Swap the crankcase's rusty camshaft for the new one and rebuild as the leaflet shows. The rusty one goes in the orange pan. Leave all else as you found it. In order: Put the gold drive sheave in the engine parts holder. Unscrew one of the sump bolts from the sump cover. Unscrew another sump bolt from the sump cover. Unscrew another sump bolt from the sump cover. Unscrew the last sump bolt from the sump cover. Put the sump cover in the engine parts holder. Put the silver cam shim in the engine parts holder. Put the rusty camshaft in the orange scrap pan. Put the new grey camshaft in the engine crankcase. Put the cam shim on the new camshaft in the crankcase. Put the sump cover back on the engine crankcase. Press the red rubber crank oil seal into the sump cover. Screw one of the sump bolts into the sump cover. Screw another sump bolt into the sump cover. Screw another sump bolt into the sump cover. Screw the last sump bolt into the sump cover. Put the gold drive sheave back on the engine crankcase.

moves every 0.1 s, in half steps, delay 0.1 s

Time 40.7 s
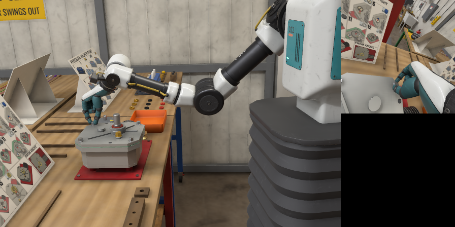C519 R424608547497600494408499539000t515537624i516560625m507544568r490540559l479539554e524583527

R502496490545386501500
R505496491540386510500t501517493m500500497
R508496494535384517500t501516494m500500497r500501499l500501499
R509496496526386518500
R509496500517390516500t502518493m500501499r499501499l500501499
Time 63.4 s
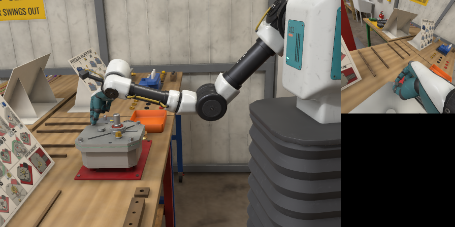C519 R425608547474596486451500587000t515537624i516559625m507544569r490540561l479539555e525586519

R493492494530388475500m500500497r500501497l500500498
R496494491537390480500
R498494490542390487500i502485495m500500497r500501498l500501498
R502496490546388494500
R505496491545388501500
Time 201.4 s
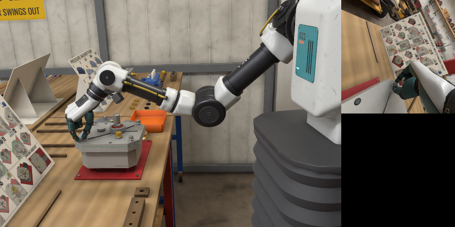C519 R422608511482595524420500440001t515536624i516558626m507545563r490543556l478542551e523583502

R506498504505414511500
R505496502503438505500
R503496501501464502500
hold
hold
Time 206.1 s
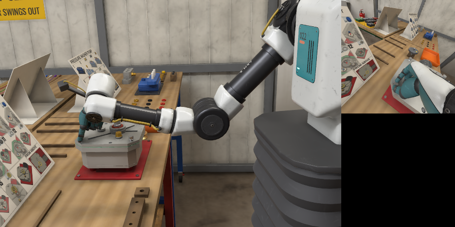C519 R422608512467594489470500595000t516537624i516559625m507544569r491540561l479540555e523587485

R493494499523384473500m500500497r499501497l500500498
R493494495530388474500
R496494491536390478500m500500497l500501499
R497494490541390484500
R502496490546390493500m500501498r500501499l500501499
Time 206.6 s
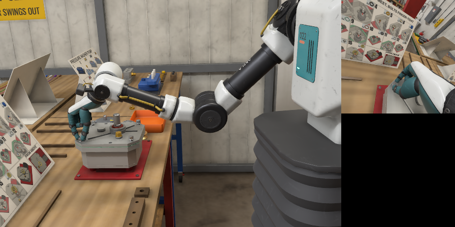C519 R422608512496600493408499539000t516537624i516559625m507544565r490541558l479540552e521585493

R504496489546386502500
R507498492542386509500
R508498494534386515500r500501499l500501499
R510498497527386518500
R509498500518392518500
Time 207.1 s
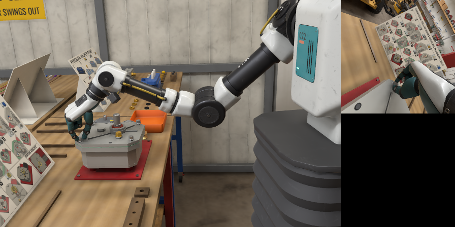C519 R422608511482595524420500440000t516536624i516559625m507545563r490542556l478541551e523583503

R507498501511402514500
R505496502504426509500
R504496500500450504500
R504496498499476503500
hold
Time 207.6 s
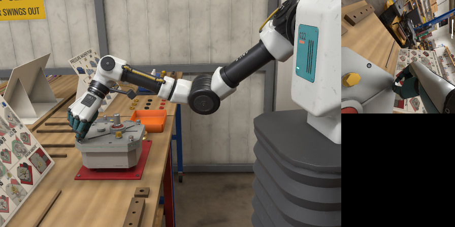C519 R422608512461591511472500404000t516536624i516559625m507545563r490542556l478542551e520576511

hold
Rt500515495i502487496r500501500
Rt500506498i501495498
R503496496500508500500t500499500i500501500r500499500
R502496495499520498500t500497500i500503500r500499500
R500498496499548494500t500496500i499504500
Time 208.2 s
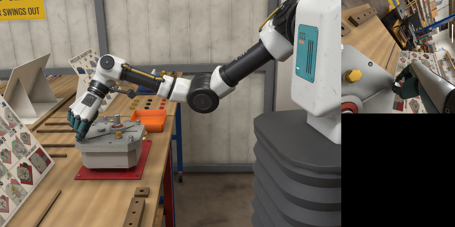C519 R422608511462592512468500405004t516534625i516561625m507545563r490542556l478542551e521577511

R499496494496574491500t500493500i499506500m500500502r500499504l500499503
R497496495491596486500i499503500m500499507
R496494495484606485500t500497500m500500505r500499507l501498506
R495494498474612484500t499500500m500500503l500500503
R496494502466614485500m500500502r500500504l500500503
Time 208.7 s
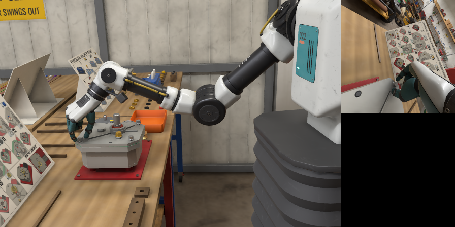C519 R422608512488597522411499454011t511528624i515565625m507544569r490540563l478540556e522583500

R499494503460614491500t505500500l500500502
R503496501456614497500t508499500m499500502r500500502
R504496500457614508500t507499500m499500502
R506496504459614516500t501500500m500500502l501500501
R508498503462614523500t499500500m500500502
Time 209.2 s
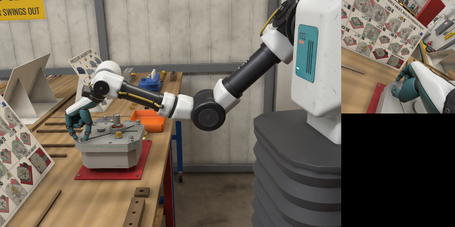C519 R422608511496600493407499537011t517528624i515565625m506544571r490540566l478540558e521584494

R510498502470612526500m500500502
R508500498477612527500m500500502l500499501
R508500494486612527500
R506498490494614521500
R504496489500612513500
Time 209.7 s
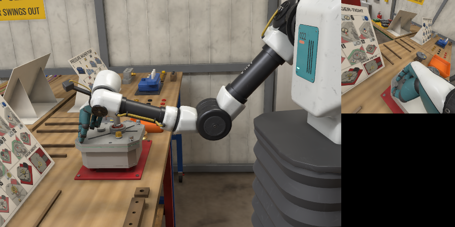C519 R422608512464593491476500597011t515528624i515565625m506543574r490540566l479539560e523587484

R499494489501598506500
R498496492500576500500
R500494496501546497500
R504494500
R506496499500504500500
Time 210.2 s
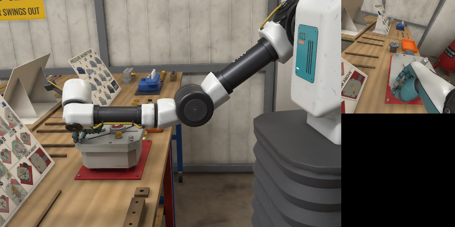C519 R422608511464592516539500592011t515528624i515565625m506543574r490540566l479539560e510573473

hold
hold
R501496497500498500500t500504500i501496500
R501496497500496500500
Rt499504500i500496500
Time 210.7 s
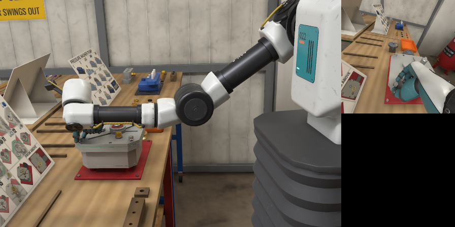C519 R422608511463592515539500592008t515530624i516563625m506543574r490540566l479539560e509573473

R504496498500496500500t500504500i500496500
Rt500504500i500495500
R502496499501496502500t500504500i500501500
R502496499501492502500t500502500
R502496499501484502500t500505498i501492497l500500499
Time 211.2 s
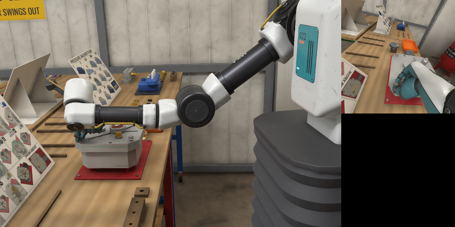C519 R422608511462592514536500593002t515535624i515561626m506544574r490540566l479539560e510574473

R503496501500462500500t501511496i502485496m500500497r500500497l500500497
R504496505500438500500t502516494i503481493l501500497
R503496505501410493500m500500497r500500497
R500494504503392488500i503483494m500500497r500500497l501501497
R497494504508384480500m500500497
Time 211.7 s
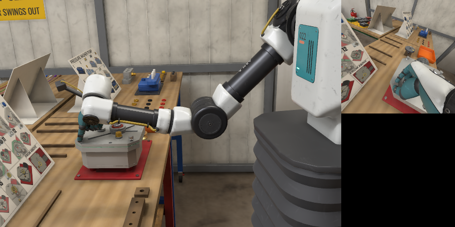C519 R422608512463593496489500599000t515536624i516558625m507544571r490540563l479539556e519584478

R496494502513382476500m500500497r500500497l500500498
R495494498523386473500m500500497r500500497l500500498
R495494494530388474500
R496494491537390480500m500500497r499501498l500501498
R499494489541390484500
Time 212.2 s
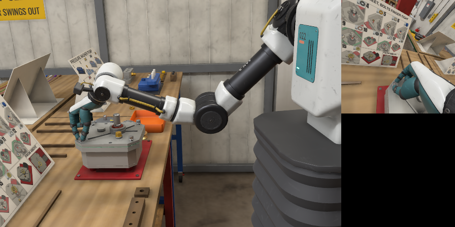C519 R422608512494599490412499548000t515536624i516559625m507544566r491540558l479540553e522586492

R502496490546388493500m500500497r500501498l500501499
R504496489546388502500
R507498492542386509500
R511498495536384516500m500501499r499501499l500501499
R510498497528386517500
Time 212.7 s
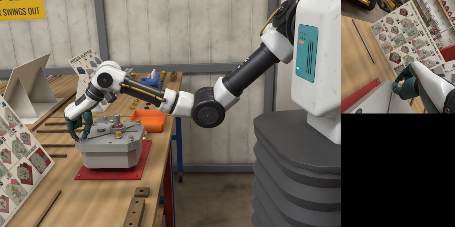C519 R422608511489597522410500456000t515536624i516558625m507544563r490541556l478541551e522583498

R509498500518390518500
R508498503509404514500
R505496502504426509500
R504496500503450505500
hold
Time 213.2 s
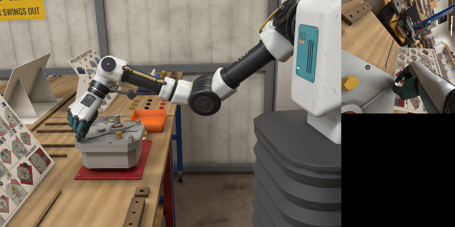C519 R422608511461591512471500404001t516535624i516558625m507545563r490542556l478542551e520577510

R504496498
hold
R504496498500500500500
Rt501514495i502487495r500501500
R502496499500498500500t500506498i501494498
Rt500499500i500501500r500499500
R503496496500506500500t500497500i500503500r500499500
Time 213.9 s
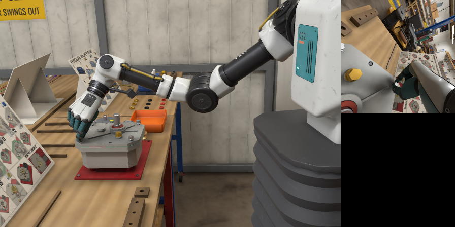C519 R422608511461591510474500403002t516535624i516559625m507545563r490543556l478542551e520576511

R503496496500518500500t500495500i499504500
R502498495498542496500t499494500i499506500m500499504r500500503l500499503
R499496494497568493500i499504500r500499504
R497496493491592486500t500498500i500502500m500499508r500499507l501498506
R495494494486606485500m499500505l501499503
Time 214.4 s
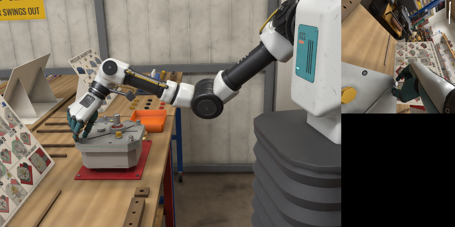C519 R422608511473594522437500422011t515528624i515565626m507544567r490541561l478540554e523582506

R495494498476612483500m499501504
R496492500468614484500m500500502r500500502l500500502
R498494501460614491500m500500502r500500502
R501496502456614497500m500500502r500500502
R503496505456614506500m500500502l500500501
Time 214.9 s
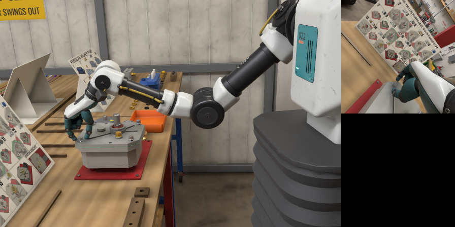C519 R422608511499600505400499505012t515528624i515565626m506544572r490540565l478540558e521584496

R505496506457614512500m500500502
R508498503461614521500l501500501
R509498500468612526500
R509498496477612527500
R510498493485614525500l500499501
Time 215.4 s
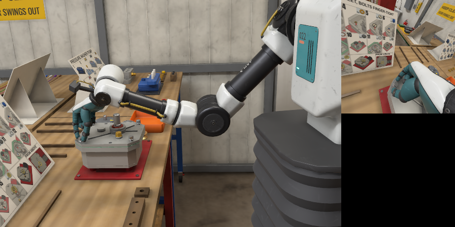C519 R422608512475596484447500585012t515528624i515565626m506544574r490541566l479540559e524588487

R506498490493614521500
R504498489499612516500
R500496491502600508500
R500496491501582502500
R502496495499552498500
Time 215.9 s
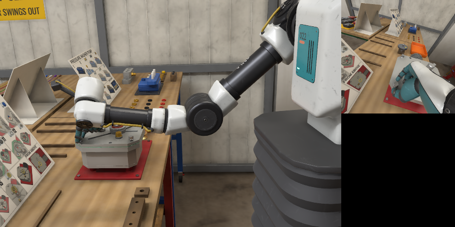C519 R422608511461591510524500597012t515528624i515565626m506544574r490540566l479539560e516580475

R503494496499524498500
hold
hold
hold
R501498497500498500500t500504500i500494500
